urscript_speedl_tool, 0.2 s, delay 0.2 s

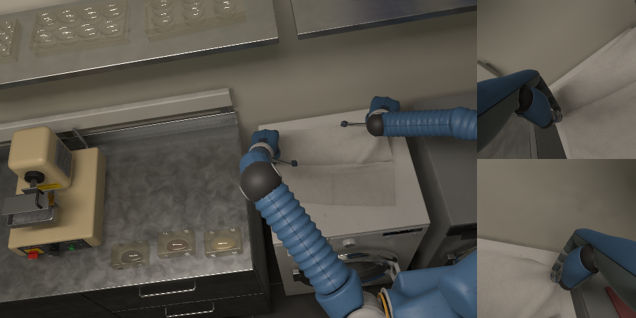R 298 1731 1077, 3 100 6, 37 -7 92, 0, tips 27 61 196, 30 87 198, 11 72 101, -19 69 90. L -115 1767 983, 0 100 1, -1 1 -100, 0, tips 26 -63 198, 30 -86 200, 11 -71 110, -18 -66 98. Camera 1847, -13 86 49, 99 14 0

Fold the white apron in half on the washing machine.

speedl(in_tool([0.002, -0.037, -0.106, -0.10, 0.06, -0.20]), a=5) # right
rq_move(255) # right
set_thumb([0.000, 0.000, 0.000]) # right
set_index([0.000, 0.000, 0.000]) # right
set_middle([0.000, 0.000, 0.000]) # right
set_ring([0.000, 0.000, 0.000]) # right
speedl(in_tool([0.007, 0.042, -0.041, 0.00, 0.19, 0.02]), a=5) # left
rq_move(255) # left
set_thumb([0.000, 0.045, 0.002]) # left
set_index([-0.005, -0.054, 0.008]) # left
set_middle([0.000, 0.002, 0.019]) # left
set_ring([0.000, 0.005, 0.017]) # left
